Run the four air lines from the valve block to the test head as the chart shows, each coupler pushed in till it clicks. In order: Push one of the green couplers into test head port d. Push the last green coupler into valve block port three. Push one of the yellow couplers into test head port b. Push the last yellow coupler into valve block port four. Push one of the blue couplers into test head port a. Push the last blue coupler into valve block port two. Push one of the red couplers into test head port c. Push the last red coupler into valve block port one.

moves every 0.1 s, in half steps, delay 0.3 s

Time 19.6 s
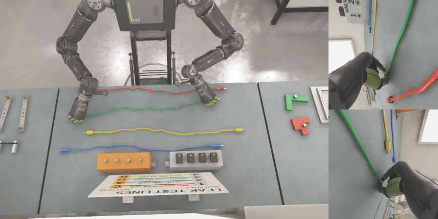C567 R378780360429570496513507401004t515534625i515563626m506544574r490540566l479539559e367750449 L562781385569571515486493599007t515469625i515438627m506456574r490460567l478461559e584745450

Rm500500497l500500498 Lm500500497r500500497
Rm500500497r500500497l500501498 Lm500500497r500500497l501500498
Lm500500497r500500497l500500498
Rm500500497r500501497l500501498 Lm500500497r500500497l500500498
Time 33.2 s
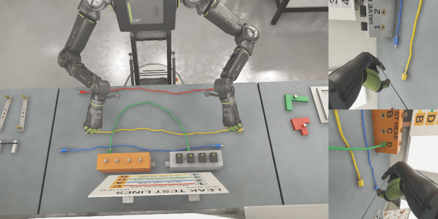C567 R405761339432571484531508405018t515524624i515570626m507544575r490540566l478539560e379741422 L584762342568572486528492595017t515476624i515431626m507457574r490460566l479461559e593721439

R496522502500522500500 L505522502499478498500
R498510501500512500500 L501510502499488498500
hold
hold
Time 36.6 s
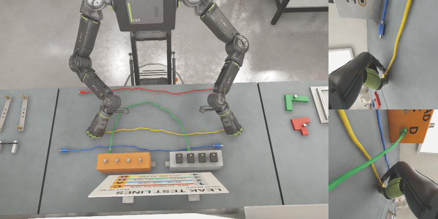C567 R404780341429570505501508400004t515533624i516559625m507544570r490540562l479540556e390748421 L588781343570571507498493600004t515468624i516441625m507457571r490460563l479461556e585731433

R498498501 L499498503m500500497r500499497l500499498
R504480500m500500497r500501498l500501498 L492480502
R511456499500496500500 L479458499500504500500m500500497r500499498l500499498
R520440499499484498500t502520493i504482493m500501498r500501498l500501498 L468442498500516500500t502481493i503519492r500499498
R527440500499472498500t501512496i502489496m500501498 L458440500500528500500t501489497i501511496m500499498l500499499
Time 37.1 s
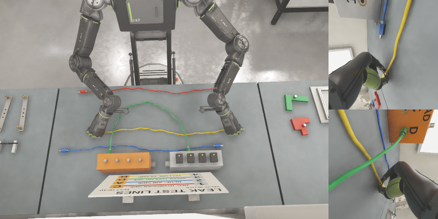C567 R404780341429570505501508400004t515533624i516559625m507544566r490541558l478541553e390748421 L588781343570571507498493600004t516467624i516441625m507456566r490460559l479460553e585731433

R533442500500464500500r500501499 L448442498500534500500r500499499
R537448498500462500500r500502499 L441448497500536500500r499498499
R541456498500464500500 L436456495500536500500e509478496
R545462496500464500500 L431460495500536500500e505482493
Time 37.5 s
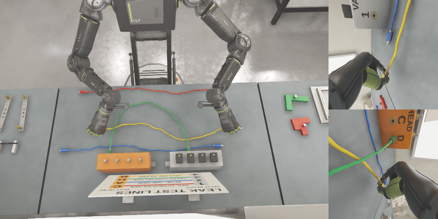C567 R408770340429571497512508401005t516533624i518559625m507545563r490542556l478542551e388745420 L582771342571571499509492599004t516468624i516441625m507456564r490458556l478459551e587728434

R547466495500464500500 L427466495503536501500
R547470497499464498500t501514496i502487496e493482490 L423470493501536502500
R551474495499464498500t501517494i502484494 L421474492500536500500
R550478494500464500500t501514496i502487496 L421480492500536500500
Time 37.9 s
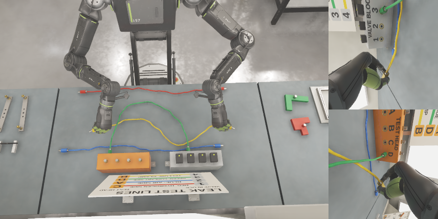C567 R417761338432570478538508408005t516533624i516560625m507545562r490543555l478542551e386743419 L569761341568570480535492593005t516468624i516441625m507455563r490457556l478458551e589724434

R553484495502464499500t501517494i502485494 L421484492500536500500
R552486493499464498500t502520493i503482493 L421486489500536500500
R551492491499464498500t502522492i504479492 L421490489501536502500
R548496490500464500500t502525490i504477490 L423494488501536502500t500486495i502512496
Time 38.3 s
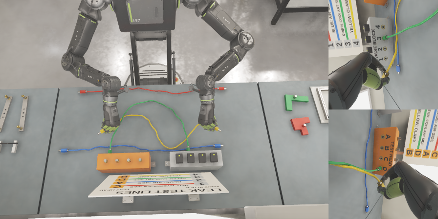C567 R427756336439570462559508419005t516533624i516559625m507545562r490543555l478542551e385739417 L554757338562571466556491583005t516468624i516441625m507455563r490457556l478458551e587723431

R546498489500462500500t503528488i504475488 L429498486500536500500t501483494i503514495
R542500486500462500500i502475488 L433500486500536500500t502480493i503517493
R538504486501464497500t507527489i501474488 L439502485499536503500t502478492i503520492
R535506485501464497500 L445504482499536503500t503475490i504523490
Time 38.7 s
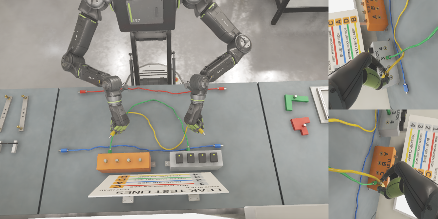C567 R440754333453570446580508441004t515533624i519559625m507545562r490543555l478542551e386738415 L535755335549571449578491562005t516469624i516441625m507455563r490457556l478458551e583723426

R532508483500464500500 L451510481500536500500t503473489i505525489
R526510481500464500500 L460510482500536500500
R519512480500462500500i505476489 L468512480501536502500
R513514481500464500500 L479512479501536502500
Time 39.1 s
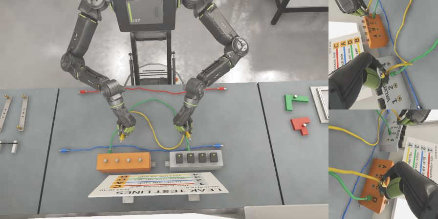C567 R450755329470570436593508465004t514533624i516558625m507545562r490543555l478542551e386735413 L521756330533571438592491539004t515468624i516442625m507455563r490457556l478458551e579723422

R507512481499470498500 L489510481498530501500
R503508488499478498500 L496508487498522501500e488494488
R499502494499488498500 L499504494
R500498500t504525490i504479491 L500498500500504500500
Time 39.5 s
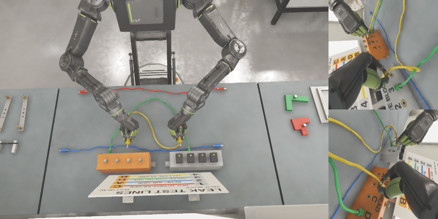C567 R455758324487570430599509491004t516533624i516558625m507545562r490543555l478542551e386732411 L513759325516572432599491513004t515467624i516442625m507455563r490457556l478458551e576721418

Rt502517494i502487495 Lt503476491i504521491
Rt502514496i501490497 Lt502484495i502513495
Lt502488497i502510497
Rt502513496i502489496 Lt502488496
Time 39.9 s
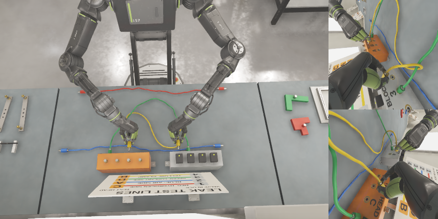C567 R456759321496570429600508501004t516533624i516558625m507545562r490543555l478542551e387731410 L512760323509571431600491503004t515467624i516442625m507455563r490457556l478458551e574720417

hold
hold
hold
hold
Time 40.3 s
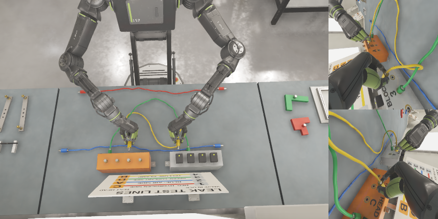C567 R456759321496570429600508501005t516533624i516560626m507545562r490543555l478542551e387731410 L512760323508572431600491503005t515468624i516441625m507455563r490457556l478458551e574720417

hold
hold
hold
hold
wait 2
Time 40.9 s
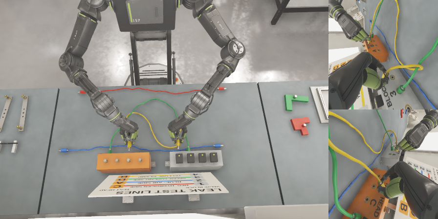C567 R456759321496570429600508501005t517533624i516559625m507545562r490543555l478542551e387731410 L512760323508572431600491503005t515468624i516441626m507455563r490457556l478458551e574720417

Lt503488496i501511496
Rt500513496
hold
hold
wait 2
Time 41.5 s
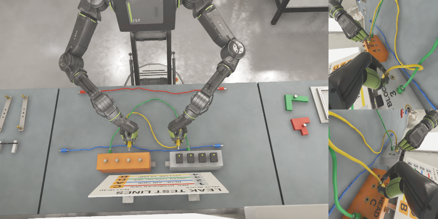C567 R456759321496570429600508501005t516533624i516559625m507545562r490543555l478542551e387731410 L512760323508572431600491503005t516468624i516441625m507455563r490457556l478458551e574720417

hold
hold
hold
hold
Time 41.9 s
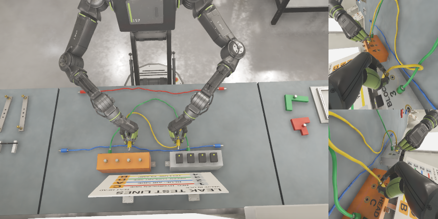C567 R456759321496570429600508501005t516533624i516559625m507545562r490543555l478542551e387731410 L512760323508572431600491503005t516468624i516441625m507455563r490457556l478458551e574720417

hold
R501514502503500501500 L498514501500498500500
R502530499505500502500 L497530499
R503540496507500501500 L498538496500496500500t503485495i502511496
R502538495509500500500 L499538494500496500500t502487496i501510497
R502530495509500500500 L498530492500496500500
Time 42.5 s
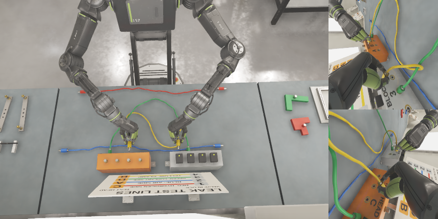C567 R456760321495571429600508501005t516533624i516559625m507545562r490543555l478542551e387731410 L512761323509572431600491503005t516468624i516441625m507455563r490457556l478458551e574720417

R502518495507498501500 L497518495502496499500
R499508498 L499506498
R498500501502500499500
hold
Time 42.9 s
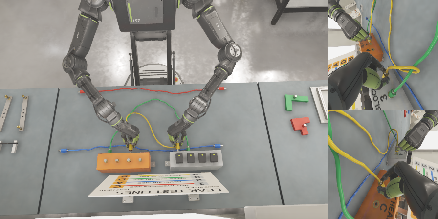C567 R456769320495575434600508502005t516533624i516559625m507545562r490543555l478542551e391733409 L512770321510572431599491506005t516468624i516441625m507455563r490457556l478458551e571724416

hold
hold
hold
hold
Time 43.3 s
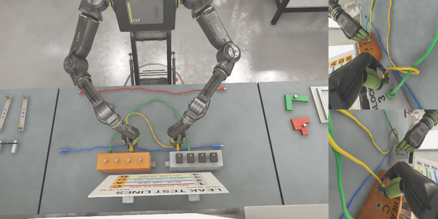C567 R456770319496576436600508503005t516533624i516559625m507545562r490543555l478542551e392733409 L512771321511573432599491507005t516468624i516441625m507455563r490457556l478458551e570724416

hold
L499498503
hold
hold
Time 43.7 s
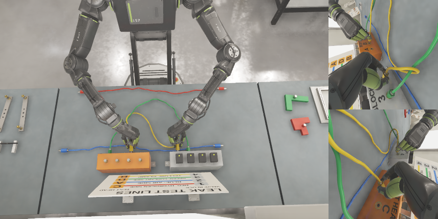C567 R456770319496576436600508503005t516533624i516559625m507545562r490543555l478542551e392733409 L512771321511572432599491507005t516468624i516441625m507455563r490457556l478458551e570724416

hold
hold
hold
hold
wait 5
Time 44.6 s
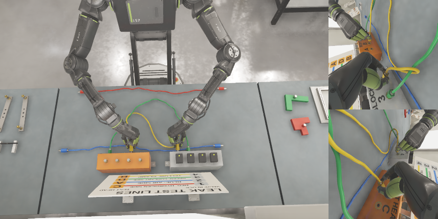C567 R456770319496576436600508503005t516533624i516559625m507545562r490543555l478542551e392733409 L512771321511572432599491507005t516468624i516441625m507455563r490457556l478458551e570724416

hold
R500496500 L498494501
R501496497 L496490502
R500496496 L497490499
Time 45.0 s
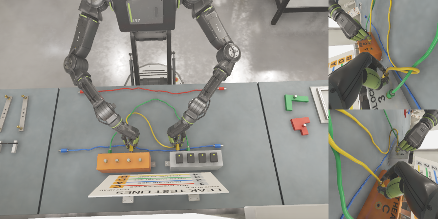C567 R456770319496576436600508503005t516533624i516559625m507545562r490543555l478542551e392733409 L512771321511572432599491507005t516468624i516441625m507455563r490457556l478458551e570724416

R501496493 L499494498
R500496491 L499498494
R500498491 L498498492
R499498494 L500500491
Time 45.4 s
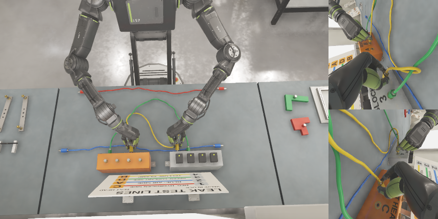C567 R456770318496576436600508503005t516533624i516559625m507545562r490543555l478542551e393732408 L512770320511572432599491507005t516468624i516441625m507455563r490457556l478458551e570724415

Rt501517494i502486495 L503500492
Rt501519493i503484494 L503500492t502486496i502512496
Rt501522492i503481493 Lt502483495i503515495
R499498498t501524490i503478491 Lt501481493i503517493
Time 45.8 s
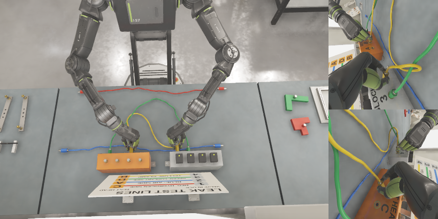C567 R456770317496577436600508503005t517533624i516559625m507545562r490543555l478542551e394732407 L511770319511573432599491507005t516468624i516441625m507455563r490457556l478458551e569724414

Rt502527489i504476490 Lt501479492i503520492
R499498498t502532485i503470485 Lt502473488i505526487
R502498495t503536482i502466481 L503500492t503465483i507533482
R498494486t505536481 L506500484t503465482
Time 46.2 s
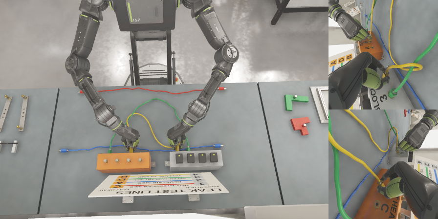C567 R456770317496576436600508503004t517533624i518559625m507545562r490543555l478542551e394732407 L512770318511573432599491507004t518467624i516441625m507455563r490457556l478458551e568724414

R496494482 L507500481t503464482i507534482
R494494483i507465480 L508496480
R493496481 L507496479
R494496478 L508498476
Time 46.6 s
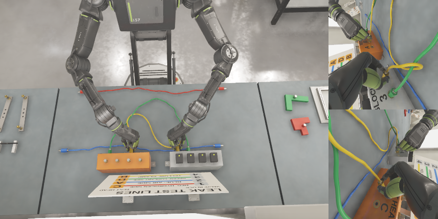C567 R456770316496577436600508503003t516534624i516559625m507545562r490543555l478542551e395731406 L512770317511573432599491506003t518467623i516442625m507455563r490457556l478458551e567724413

R493498477 L510500475
R491500476 L509502478t501465483i507536480
Rt501535482
L509500482
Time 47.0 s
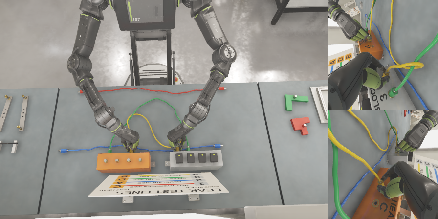C567 R456770315496577436600508504003t518535624i516559625m507545562r490543555l478542551e397730405 L512770316511573433599491506003t519466623i516442625m507455563r490457556l478458551e565724412

hold
hold
R497500493 L505500491
R501498502 L498500501
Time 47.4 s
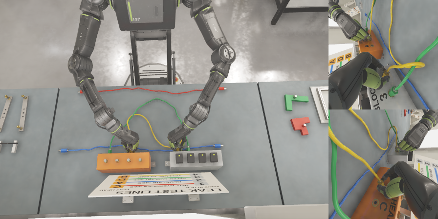C567 R456770314496577436600508504003t518535624i516559625m507545562r490543555l478542551e398730405 L512770315510573433599491506003t519466623i516441625m507455563r490457556l478458551e564724412

R501498506 L497498504
R502498508 L497498508498498501500
R502498508
hold
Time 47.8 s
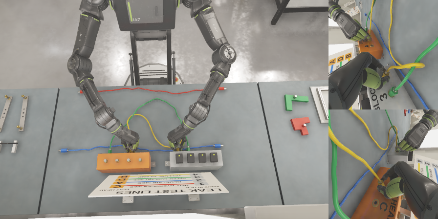C567 R456770314496577436600508503003t517535624i516559625m507545562r490543555l478542551e397731405 L512771315511573432599491506003t518467624i516442625m507455563r490457556l478458551e565724413

Rt502532484i507468483 L498498505t502467484i506531483
Rt502536482i507465480 Lt503463481i507534480
Rt501528488i505472487 Lt502472488i505527487
R499498503t501510497i502490497 L499498503t500490497i501510497
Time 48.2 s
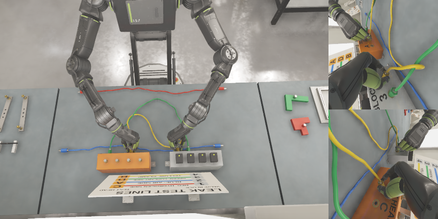C567 R456770314496576436600508503003t516535624i516559625m507545562r490543555l478542551e396731406 L512771316511572432599491507003t517467624i516442625m507455563r490457556l478458551e567724413

R500498500t500499500i499501500 L498498501t500501500i500499500
R500498500t500497500i499503500 L499498498t500503500i500497500
Rt500496500i499505500 Lt500504500i499495500
Rt500491500i500510500m500499505r500498504l501498504 L499498503t499508500i499489500m500501505r500502504l500502504
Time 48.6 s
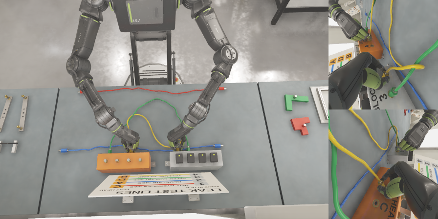C567 R456770314496576436600508503004t516534624i516559625m507545562r490543555l478542551e396731406 L512771316511572432599491507004t517468624i516442625m507455563r490457556l478458551e567724413

R499496503t499492500i500507500m500497506r500499503l500499503 L498494505t498507500i499491500m500501504l500501503
R499488507t499496500m499500506r500498507l501498506 L500488509t498504500m499501508r500502507l501502506
R497478512m499500506r500499503l500499503 L502478513t499500500i500499500r500500504l501500503
R492464520498506501500m499500506r500497504l500500503 L505464520499496498500m500500503r500500504l500500503e521480503
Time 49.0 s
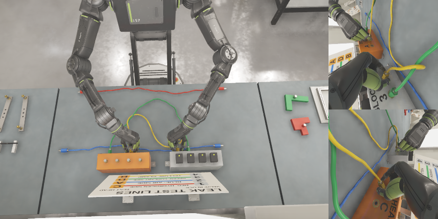C567 R456770314496576436600508503015t516527624i515567626m507544565r490542557l478541553e396731406 L512771316511572432599491507015t517474624i515434625m507456565r490458558l478459553e566724413

R485452525498512501500m500500502r500499503l500500502 L506450526500488500500m500500502l500500502
R473450526498522501500m500500502r500500504 L511450528500478500500m500500502r500500502
R462454523498534501500m500500502r500500502l500500502 L517456527500468500500r500500502
R450464520498538501500m500500502r500500502l500500501 L526464525500464500500m500500502l501500501
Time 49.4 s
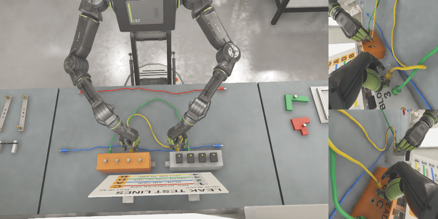C567 R455765317493576435600508500017t515524624i515570625m506543572r490540563l478540557e393730407 L513765318513572432599491509018t516476624i515430625m506457571r490459563l478460557e569722414

R439470516498538501500 L532468525500462500500m500499502r500501501
R429476514498538501500l501499501e466492516 L538476524500462500500
R422480513499540503500 L542480522500462500500
R416486509499540503500 L547486519500462500500
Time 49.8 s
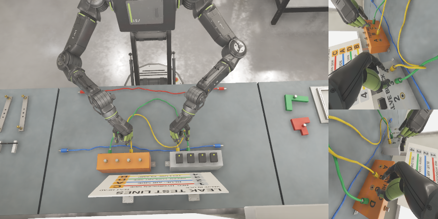C567 R445756321478575438597509476017t515524624i515570625m506543574r490540566l478540559e385729410 L518756324528572436594491532017t516476624i515430625m506457573r490459565l478460559e575719417

R412492507498538501500 L550490516499462498500l500501501
R410496506498538501500 L552496515499462498500
R406500503499538503500 L553500514500462500500
R405506501499538503500 L554504512500462500500
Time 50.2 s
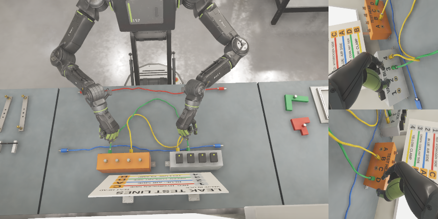C567 R430753324462574445587510452017t515524624i515570625m506543574r490540566l479539560e377728414 L527753328543572445584491554018t516476624i515430625m506456574r490460566l479460559e579719420

R406510499497540504500 L554508507499462498500
R409516495497538504500 L552516506499462498500
R413516491498538501500 L548520503500462500500
R420520490498538501500 L547522500500462500500
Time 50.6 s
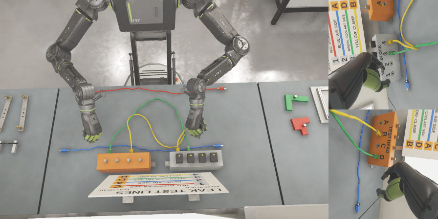C567 R407753325446573459568510427017t515524624i515570625m506543574r490540566l479539560e371728419 L540754331558571461562492578018t516476624i515430625m506456574r490460566l478461560e580721422

R428526488499538503500 L546524498499462498500
R436530487497538504500 L539528494499462498500
R445530482497538504500 L533532491500464500500
R456534479497538504500 L527534487500464500500
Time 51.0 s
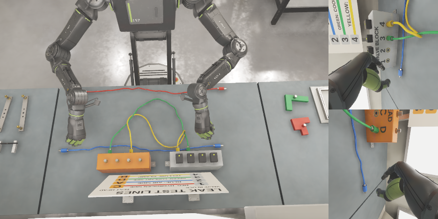C567 R388758323436572475544509411017t515524624i515570625m506543574r490540566l479539560e370729421 L551758331567571479538492592018t516476624i515430625m506456574r490460566l478461560e578723421

R467534478497538504500 L522534485499464498500
R482530482498530501500 L513530485499470498500e455504471
R495520485498522501500 L506522488497478499500
R501508493499512503500 L502510495498488501500
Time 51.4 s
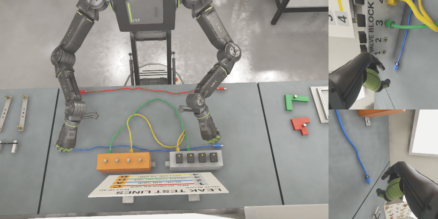C567 R376766320430571494517508402017t515524624i515570625m506543574r490540566l479539560e376731417 L558766330570571498511492599018t516476624i515430625m506456574r490460566l478461560e572726418

L501502502500496500500
R500496504498500501500
hold
R501498502
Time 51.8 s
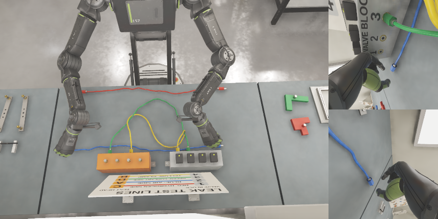C567 R374770317429570504503508400017t515524624i515570625m506543574r490540566l479539560e384732412 L559770327570571508497492600018t516476624i515430625m506456574r490460566l478461560e565727413

R501500502 L502502499t499502500i500499500
R501514502 L503518492
R502532504500502500500e510504497 L504534485i500499500
R503542505 L502542490
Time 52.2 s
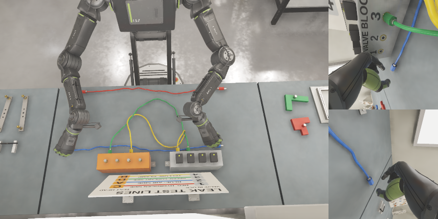C567 R374770317429570503503508400017t515524624i515570625m506543574r490540566l479539560e384732412 L559770328570571508497492600018t516476624i515430625m506456574r490460566l478461560e565727413

R502540504 L501542497
R502530504 L501530502
R502516504 L501516502
L502506504
